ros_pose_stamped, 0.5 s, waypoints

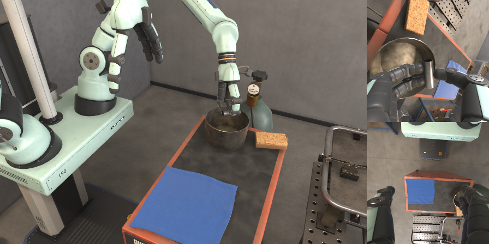R 445 -66 382, 0 0 -100, 0 100 0, 152, tips 0 -92 177, 15 90 178, -15 90 178. L 635 201 127, 29 -41 -86, 50 -71 50, 18, tips 0 23 159, 15 -18 160, -15 -17 160. Camera 827 -612 701, -34 73 -59, 91 42 0
right_pose: {position: {x: 0.4450, y: -0.0664, z: 0.3817}, orientation: {x: 0.000, y: -1.000, z: -0.001, w: 0.000}}
right_gripper: {position: 0.1523}
right_thumb: {thumb_x: 0.0000, thumb_y: -0.0918, thumb_z: 0.1767}
right_index: {index_x: 0.0152, index_y: 0.0901, index_z: 0.1782}
right_middle: {middle_x: -0.0152, middle_y: 0.0901, middle_z: 0.1782}
left_pose: {position: {x: 0.6345, y: 0.2014, z: 0.1274}, orientation: {x: 0.921, y: 0.291, z: 0.080, w: 0.248}}
left_gripper: {position: 0.0177}
left_thumb: {thumb_x: 0.0000, thumb_y: 0.0227, thumb_z: 0.1587}
left_index: {index_x: 0.0152, index_y: -0.0177, index_z: 0.1602}
left_middle: {middle_x: -0.0152, middle_y: -0.0172, middle_z: 0.1601}

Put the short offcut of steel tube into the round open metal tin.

right_pose: {position: {x: 0.4450, y: -0.0665, z: 0.3817}, orientation: {x: 0.000, y: -1.000, z: 0.000, w: 0.000}}
left_pose: {position: {x: 0.6337, y: 0.2001, z: 0.0819}, orientation: {x: 0.921, y: 0.291, z: 0.079, w: 0.247}}
left_gripper: {position: 0.0031}
left_thumb: {thumb_x: 0.0000, thumb_y: 0.0194, thumb_z: 0.1569}
left_index: {index_x: 0.0152, index_y: -0.0148, index_z: 0.1589}
left_middle: {middle_x: -0.0152, middle_y: -0.0147, middle_z: 0.1585}
